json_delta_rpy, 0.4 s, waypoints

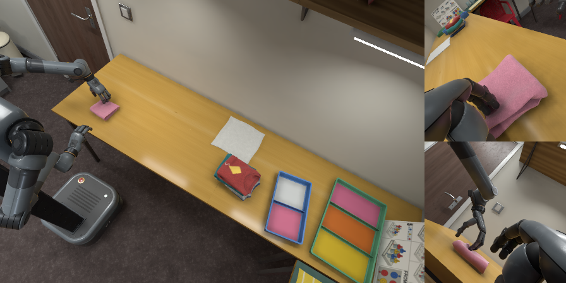R 298 -48 878, 73 20 -65, 63 17 76, 54, tips 17 12 123, 27 82 125, 6 82 125, -16 82 121. L 553 80 853, 0 8 -100, 4 100 8, 64, tips 17 -7 123, 27 -87 125, 6 -87 125, -16 -87 121. Base. Camera -48 -911 2115, 48 16 -86, 48 -87 11

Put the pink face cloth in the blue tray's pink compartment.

{"right": {"position": {"x": -0.5, "y": 42.1, "z": -23.1}, "rotation": {"roll": 3.5, "pitch": -12.9, "yaw": -9.0}, "thumb": {"thumb_x": 0.1, "thumb_y": -0.2, "thumb_z": 0.0}, "index": {"index_x": 0.0, "index_y": 1.0, "index_z": 0.0}, "middle": {"middle_x": 0.0, "middle_y": 1.0, "middle_z": 0.0}, "ring": {"ring_x": 0.1, "ring_y": 0.2, "ring_z": 0.0}}, "left": {"position": {"x": -8.1, "y": 0.9, "z": -0.9}, "rotation": {"roll": 0.1, "pitch": 0.0, "yaw": 0.0}, "grip": 0.67, "thumb": {"thumb_x": 0.2, "thumb_y": -0.3, "thumb_z": 0.0}, "index": {"index_x": -0.4, "index_y": -0.1, "index_z": 0.0}, "middle": {"middle_x": 0.0, "middle_y": 0.0, "middle_z": 0.1}, "ring": {"ring_x": 0.3, "ring_y": -0.2, "ring_z": 0.0}}}
